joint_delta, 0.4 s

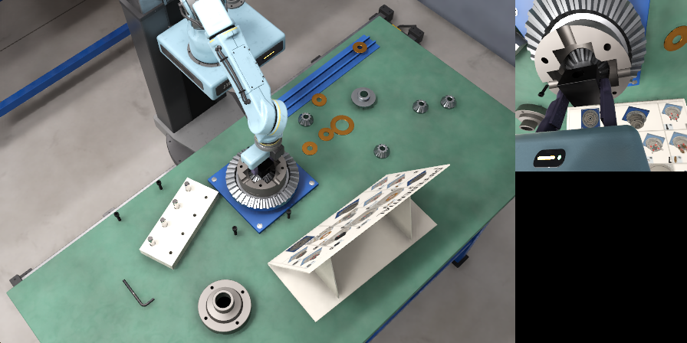R joints 38 36 24 92 -35 65 -26, 564 -202 111, 0 0 -100, -1 100 0, 45. Torso joints 487. Base. Camera 1175 -712 1453, -39 30 -87, 66 75 -4

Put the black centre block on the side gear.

R500502497502500497505490
